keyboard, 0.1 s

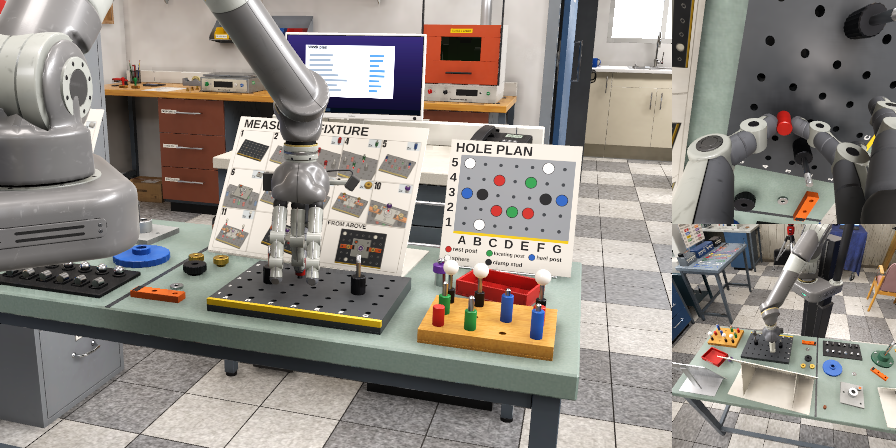R -59 402 1252, -1 100 -4, -6 -4 -100, 12, tips 0 -18 175, 30 100 174, 0 17 178, -30 95 176. Base. Camera 440, 0 26 97, 100 -1 0

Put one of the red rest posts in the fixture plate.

> f3 x12
